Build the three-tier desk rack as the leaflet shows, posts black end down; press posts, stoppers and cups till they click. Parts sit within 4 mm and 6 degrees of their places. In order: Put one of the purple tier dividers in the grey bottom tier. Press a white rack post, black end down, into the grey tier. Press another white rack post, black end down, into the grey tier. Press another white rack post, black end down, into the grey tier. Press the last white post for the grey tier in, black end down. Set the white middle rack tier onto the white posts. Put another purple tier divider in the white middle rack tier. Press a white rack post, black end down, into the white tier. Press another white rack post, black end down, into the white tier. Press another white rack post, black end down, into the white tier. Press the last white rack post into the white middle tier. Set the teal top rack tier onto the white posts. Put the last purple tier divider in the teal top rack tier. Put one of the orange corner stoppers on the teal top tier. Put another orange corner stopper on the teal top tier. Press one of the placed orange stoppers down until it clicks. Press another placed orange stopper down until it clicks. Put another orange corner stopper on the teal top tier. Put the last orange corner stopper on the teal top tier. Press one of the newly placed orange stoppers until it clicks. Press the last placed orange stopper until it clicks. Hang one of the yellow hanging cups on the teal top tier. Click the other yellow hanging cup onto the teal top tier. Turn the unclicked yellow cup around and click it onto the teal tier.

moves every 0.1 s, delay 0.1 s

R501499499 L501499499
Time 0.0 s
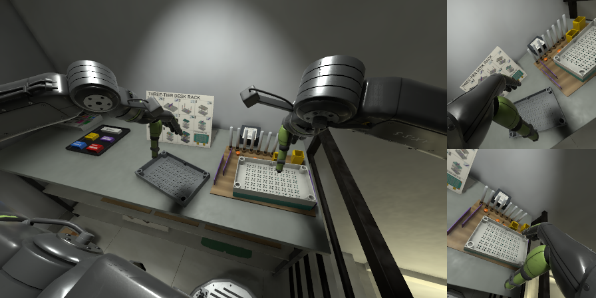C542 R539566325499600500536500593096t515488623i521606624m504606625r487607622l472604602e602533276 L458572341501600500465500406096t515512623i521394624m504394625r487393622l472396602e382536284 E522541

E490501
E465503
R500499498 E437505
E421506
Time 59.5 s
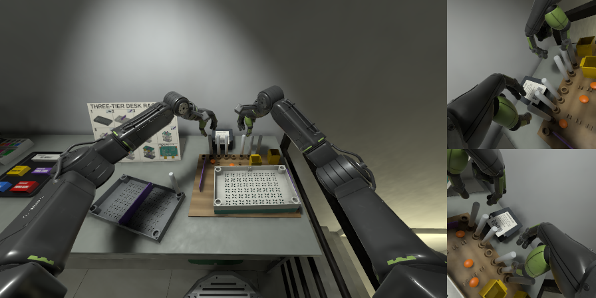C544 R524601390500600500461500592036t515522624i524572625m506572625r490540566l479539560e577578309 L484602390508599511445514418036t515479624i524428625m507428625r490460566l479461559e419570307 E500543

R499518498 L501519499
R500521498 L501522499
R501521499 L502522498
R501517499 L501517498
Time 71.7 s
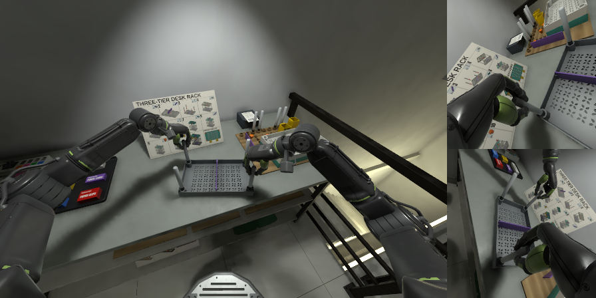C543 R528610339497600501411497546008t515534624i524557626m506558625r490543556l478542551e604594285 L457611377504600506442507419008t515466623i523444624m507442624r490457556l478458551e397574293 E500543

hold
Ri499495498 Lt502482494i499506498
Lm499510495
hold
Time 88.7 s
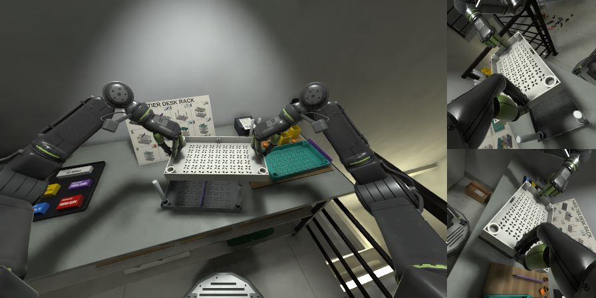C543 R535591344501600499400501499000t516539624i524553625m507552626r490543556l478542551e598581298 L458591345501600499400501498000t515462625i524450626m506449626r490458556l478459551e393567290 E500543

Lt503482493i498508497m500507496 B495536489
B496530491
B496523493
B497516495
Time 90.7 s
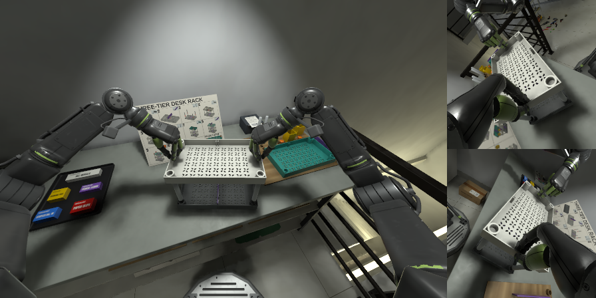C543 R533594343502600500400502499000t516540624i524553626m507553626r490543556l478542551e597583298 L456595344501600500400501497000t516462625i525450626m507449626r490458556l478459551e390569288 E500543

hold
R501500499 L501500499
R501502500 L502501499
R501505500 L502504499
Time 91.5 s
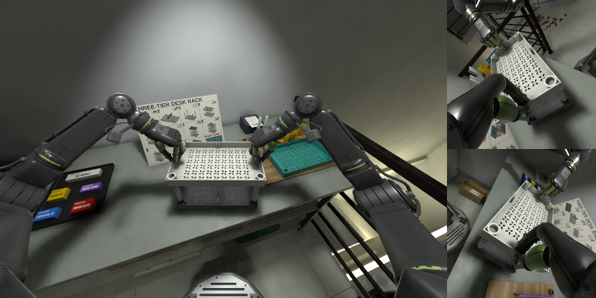C543 R534599344502600500400502499000t516540624i524553625m507553626r490543556l478542551e598585296 L456599344501600500400501498000t516463625i525450626m507449625r490458556l478459551e390571288 E500543

R500505499 L501505499
R500502499 L501502499
hold
hold
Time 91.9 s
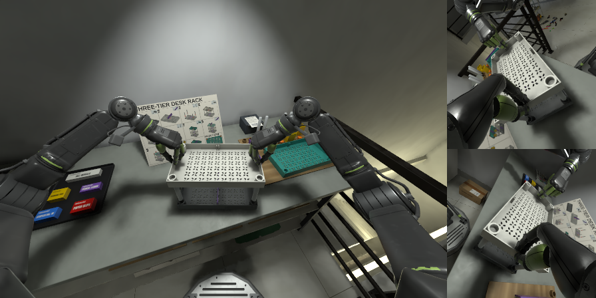C543 R534600344501600500400501498000t516540624i524553625m507553626r490543556l478542551e598586296 L457600345501600501400501497000t516463625i525450626m506450625r490458556l478459551e391571288 E500543

Rt501509497i500497499m499496498 Lt501490497i499503499m499504498
Rt499500500i500500501m500499500 Lt500499500i500499500m500501500
Rt500498500i500502500m500502500 Lt500502500i500498500m500498500
Rt500496500i500506500m500505500 Lt500504500i500495501m500495500
Rt500490500i501511499m500513500r500499502l500499501 Lt500509499i500488500m500488499r500501502l500501501
Rt500488500i500512500m500512500r500500504l500500503 Lt500513499i499485500m500486500r500503503l500502505
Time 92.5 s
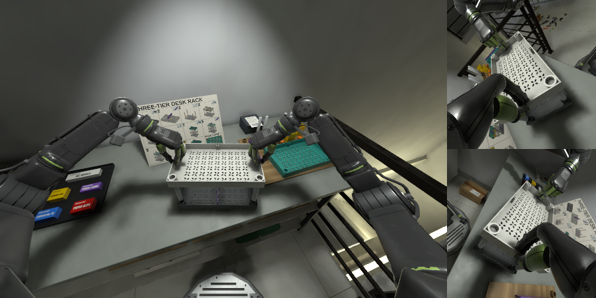C543 R533601344501600500400501498005t516536624i524557626m506556626r490543556l478542551e598586296 L457601345501600500400501498005t516466625i525446626m506446625r490458556l478459551e391571288 E500543

Rt500493500i499507500r500499504l500499503 Lt499506499m500490500r500502506l500501504
Rm500502499r500498506l501498506 Lt499500500i499495500r500501504l501501503
Rr500498505 Lr500500503l501500502
Rt499501500r500500503l500500503 Lr500500502
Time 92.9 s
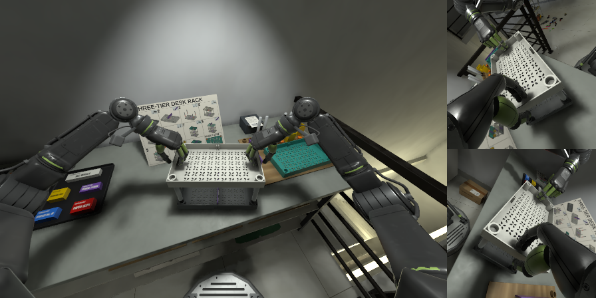C543 R533601344501600500400501498024t516527624i523566626m506566625r490541562l478540556e598586296 L457601344501600500400501498025t515474624i524434626m506434625r490460561l478460555e391571288 E500543

R500497499r500500502l500500502 L500496499r500500502l500500502
R500492499r500500502 L500491499r500500502
R500485499 L499485498500499500500r500500502l500500502
R500477500 L498478498500498500500r500500502
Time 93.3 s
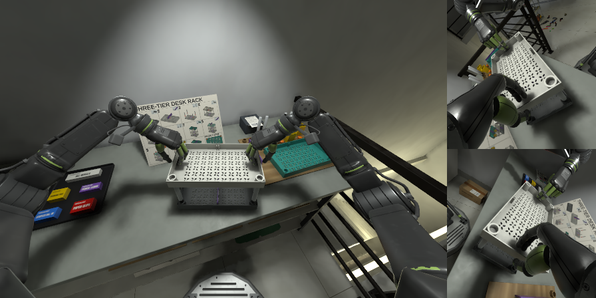C543 R533599344501600500400501498023t515528624i523566626m506566625r490541565l478539559e597585297 L457599344501600500400501497023t515472625i524434626m506434625r490460564l478461557e390570288 E500543

R501476502500501500500 L495476497500495500500l501500502
R502480505 L491480496500491500500
R503487507 L487486496500487500500
R504492509500501500500 L485491495500483500500
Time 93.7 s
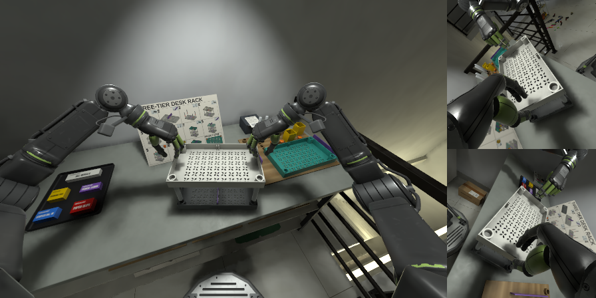C543 R534590346501600500400501499023t515528624i523566626m506566625r490541566l478539559e596580300 L453590343501600500401501487023t515472625i524434626m506434625r490460566l479461559e387567285 E500543

R504494511 L484494495500481500500
R504495511500501500500 L483495494500481500500
R504496510 L483495494500482500500e486492481
R505496510500501500500 L483496495500482500500e486490480
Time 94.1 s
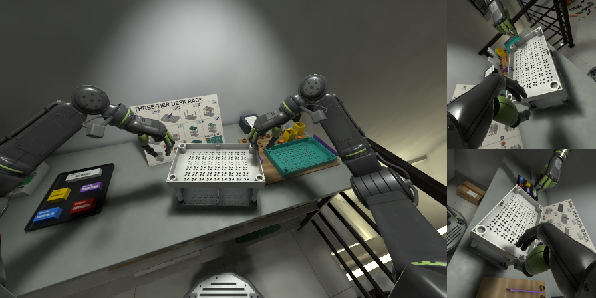C543 R536588351501600499400501500023t515528624i523566626m506566625r490541566l478539559e594578302 L446588341501600500408501460023t515472625i524434626m506434625r490460566l479461560e380564276 E500543

R505496511500502500500 L484496495500482500500e488493481
R504496511 L484497494499482500500
R504496511 L484497495499482500500
R504497510501501501500 L484497495500482500500
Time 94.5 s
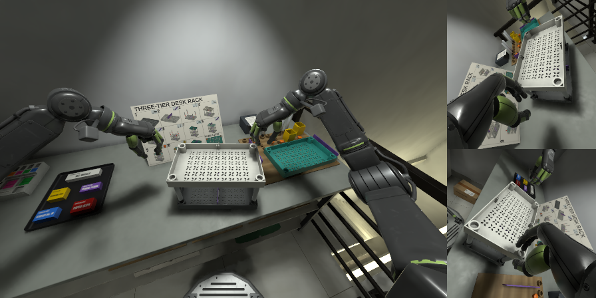C543 R537586356501600499400501502023t515528624i523566626m506566625r490541566l478539559e592575304 L438587340501600500423501437023t515472625i524434626m506434625r490460566l479461560e375562267 E500543

R504497508 L487497495500485500500
R503498505500501500500 L492497496500490501500
R502499502 L497498498500495501500
L499499499
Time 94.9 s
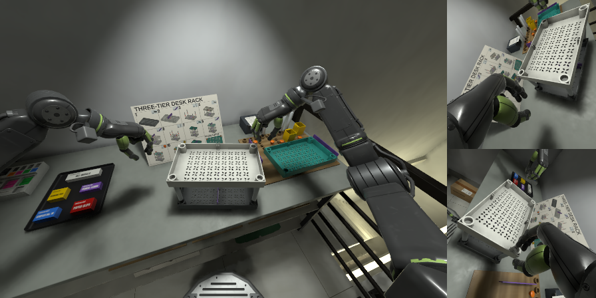C543 R538586360500600499400500503023t515528624i523566626m506566625r490541566l478539559e591574305 L433586338501600500436500423023t515472625i524434626m506434625r490460566l479461560e373560263 E500543

hold
L501499499500500500500
hold
R501499499
B501497502
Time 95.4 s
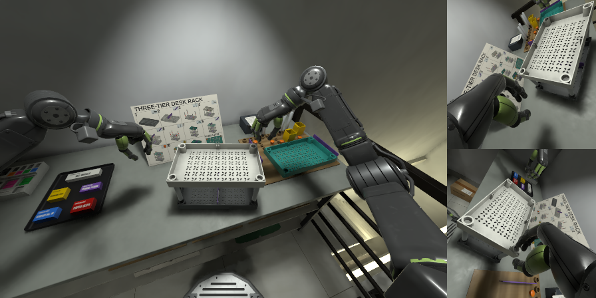C543 R538586360500600499400500503023t515528624i523566626m506566625r490541566l478539559e591574305 L433586338501600500437500422023t515472625i524434626m506434625r490460566l479461560e373560263 E500543

B505488510
B512476520
B518464530
B522455538
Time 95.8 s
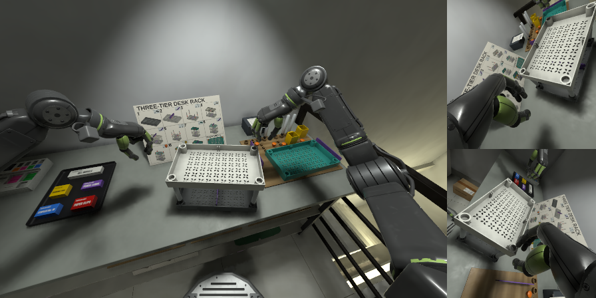C543 R540585360501600500400501503023t515528624i523566626m506566625r490541566l478539559e594574306 L434586339501600500437501422023t515472625i524434626m506434625r490460566l479461560e376560265 E500543

B525449543
L500499499 B527446546
B527446546
B526450544
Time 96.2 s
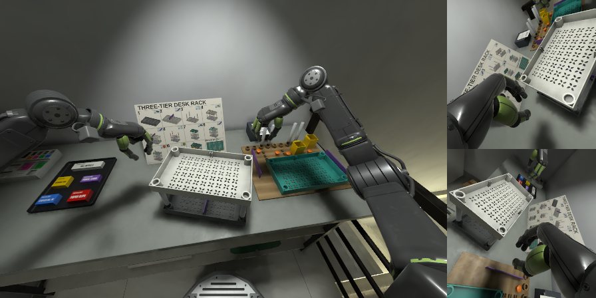C543 R538586360500600499400500503023t515528624i523566626m506566625r490541566l478539559e591574305 L433586338500600500437500422023t515472625i524434626m506434625r490460566l479461560e373560263 E500543

B522456538
B517465530
B512476520
R497497497 B506488510
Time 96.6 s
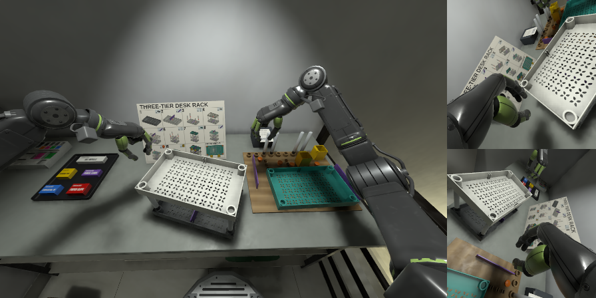C544 R538586359500600499400500503023t515528624i523566626m506566625r490541566l478539559e590573304 L433586338500600500437500422023t515472625i524434626m506434625r490460566l479461560e372560262 E500543

hold
hold
hold
hold
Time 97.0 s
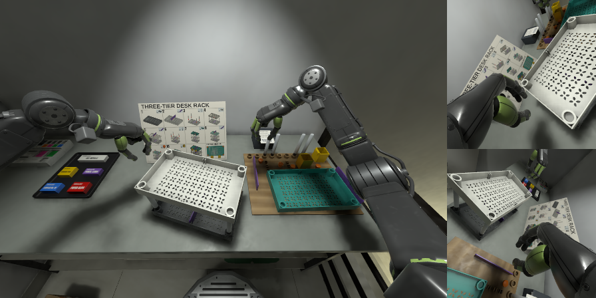C543 R539585360501600499400501503023t515528624i523566626m506566625r490541566l478539559e592574305 L433586338501600500437501422023t515472625i524434626m506434625r490460566l479461560e374560263 E500543

hold
hold
hold
hold
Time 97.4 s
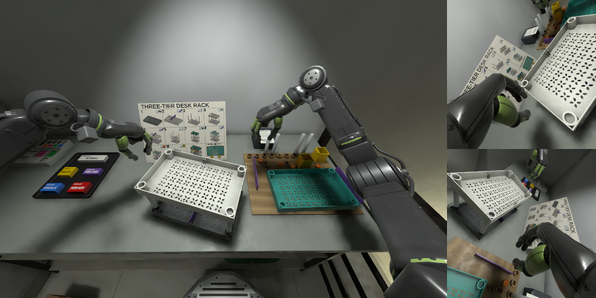C543 R538586360500600499400500503023t515528624i523566626m506566625r490541566l478539559e591573305 L433586338501600500437500422023t515472625i524434626m506434625r490460566l479461560e373560263 E500543

R500506499
R500515500
R500526500
R501534500
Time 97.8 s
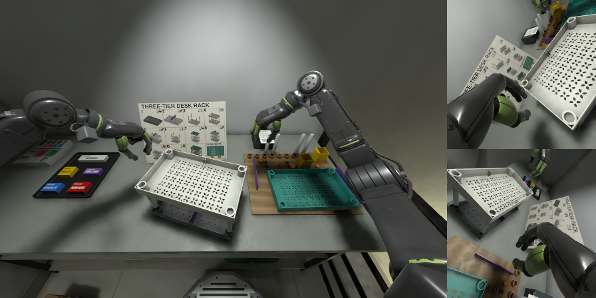C543 R538592360500600499400501503023t515528624i523566626m506566625r490541566l478539559e592577304 L433586338501600500437500422023t515472625i524434626m506434625r490460566l479461560e373560263 E500543

R500539499
R500540498
R500540499
R501539500
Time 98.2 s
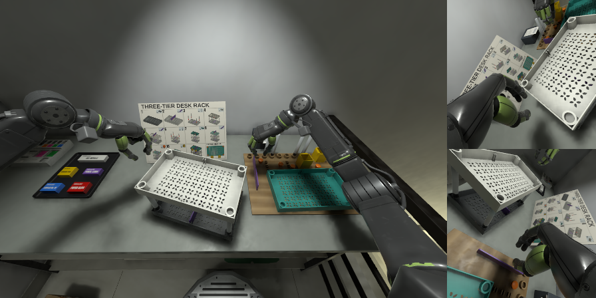C543 R538610360500600499400500503023t515528624i523566626m506566625r490541566l478539559e592586300 L433586338501600500437500422023t515472625i524434626m506434625r490460566l479461560e373560263 E500543

R501537500
R501533500
R501524499
R500514499
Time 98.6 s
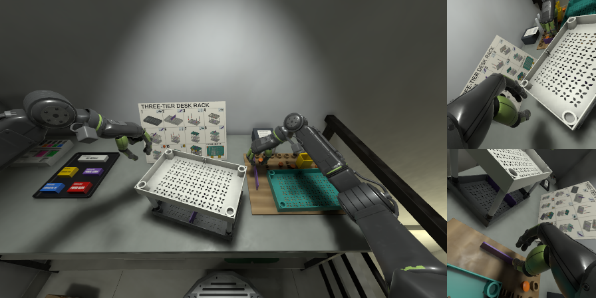C543 R538624360500600499400500503023t515528624i523566626m506566625r490541566l478539559e591591297 L433586338501600500437500422023t515472625i524434626m506434625r490460566l479461560e373560263 E500543

R501506498
R501501499
hold
hold
hold
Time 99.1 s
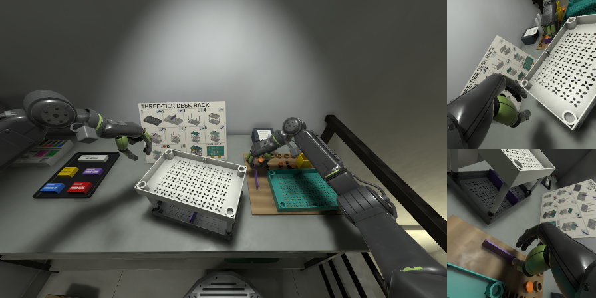C543 R538626360500600499400500503023t515528624i523566626m506566625r490541566l478539559e591592297 L433586338501600500437500422023t515472625i524434626m506434625r490460566l479461560e373560263 E500543

hold
R500502499
R500507499
R500513499
R501517500
R501517500
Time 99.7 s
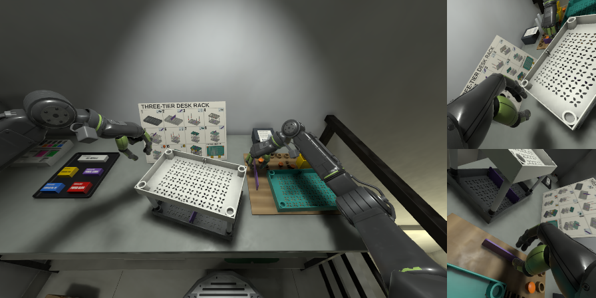C543 R538630361500600499400500503023t515528624i523566626m506566625r490541566l478539559e590594296 L433586338501600500437500422023t515472625i524434626m506434625r490460566l479461560e373560263 E500543

R500514500
R500510499
R500507499
R500503499
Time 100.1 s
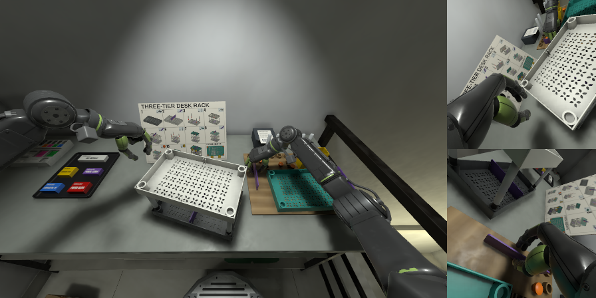C543 R538636361500600499400500503023t515528624i523566626m506566625r490541566l478539559e589596295 L433586338501600500437500422023t515472625i524434626m506434625r490460566l479461560e373560263 E500543

hold
hold
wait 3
R502498500
hold
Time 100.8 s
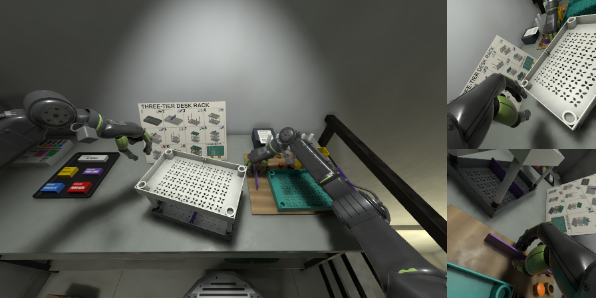C543 R538637361500600499400500503023t515528624i523566626m506566625r490541566l478539559e589596295 L433586338501600500437500422023t515472625i524434626m506434625r490460566l479461560e373560263 E500543

R501499499
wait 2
Rt500505500i500494500m500496500
hold
Rt500505500i500494500m500496500
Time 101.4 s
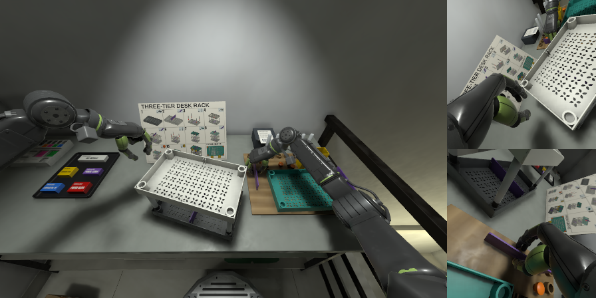C543 R538637361500600499400500503016t515531624i523562626m506563625r490541566l478539559e589596295 L433586338501600500437500422023t515472625i524434626m506434625r490460566l479461560e373560263 E500543

Rt500505500i500494500m500496500
Rt500504500i500494500m500496500
Rt500504500i500494499m500496500
Rt500505500i500494499m500495500
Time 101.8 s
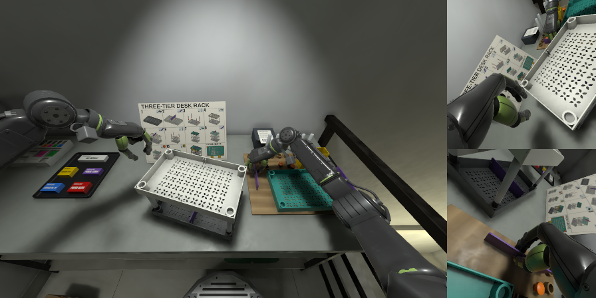C543 R538637361500600499400500503005t515536624i523555626m506558625r490541566l478539559e589596295 L433586338501600500437500422023t515472625i524434626m506434625r490460566l479461560e373560263 E500543

Rt500505500m500495500
Rt500500499i501500500m500495500
Rt500502499i500499499m500498500
Rt500507498i499496499m500499499
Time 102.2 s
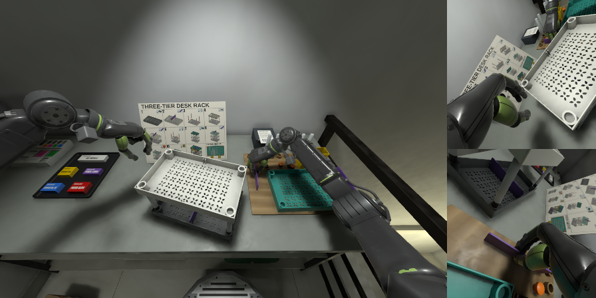C543 R538637361500600499400500503002t515537625i524553625m507553625r490541566l478539559e589596295 L433586338501600500437500422023t515472625i524434626m506434625r490460566l479461560e373560263 E500543

Rt501513496i498495498m499498498r500500497l501500498
R501497499t501512497
R500494498t501510497i499495498r500500497l501501497
R500485499m500496498r500500497
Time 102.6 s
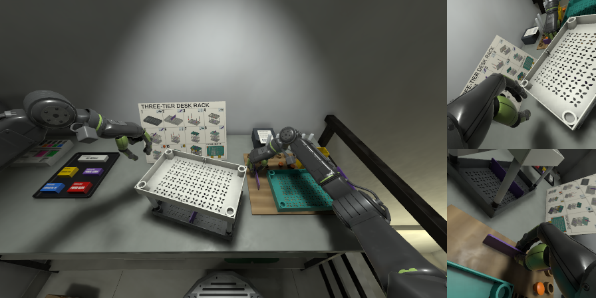C543 R538636361500600499400500503000t514540624i524553625m506555625r490541563l479540557e589596295 L433586338501600500437500422023t515472625i524434626m506434625r490460566l479461560e373560263 E500543

R500474499i499494498l500500498
R500464499r500500497l500500498
R500458499
R501454499r500501497l500501498e505480509
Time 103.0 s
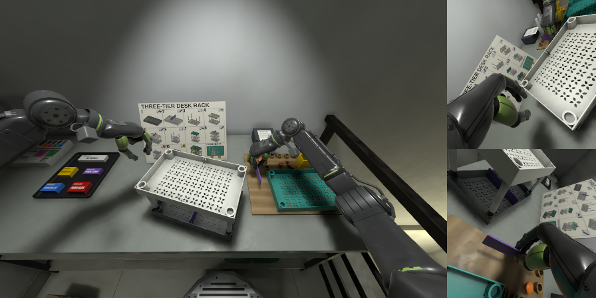C543 R537622361500600499400500503000t515539624i524553625m506555625r490541560l479540554e591591298 L433586338501600500437500422023t515472625i524434626m506434625r490460566l479461560e373560263 E500543

R501451498
R498451498 L501498499
R494452497r500501498l500501498 L501496499
R487455495500499500500 L501493499
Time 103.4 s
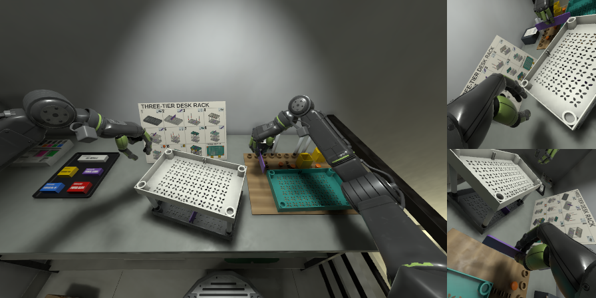C543 R536601360500600499400500503000t515539624i524553625m506555625r490542558l478541552e591582302 L433585338501600500437500422023t515472625i524434626m506434625r490460566l479461560e373560263 E500543

R477458491 L501489499
R468460489500499500500 L501485499
R462462487 L500484499
R458465486500499500500 L500485499
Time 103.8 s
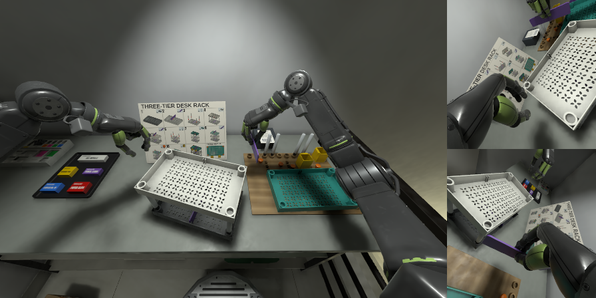C543 R523584356501600500400501502000t515539624i524553625m506555625r490542556l478542551e584574308 L433580338501600500437500422023t515472625i524434626m506434625r490460566l479461560e374559265 E500543

R455470485 L501486499
R455474484500499501500 L502487499
R456477484500498501500e474485509 L502489499
R463482486e482481507 L501491499
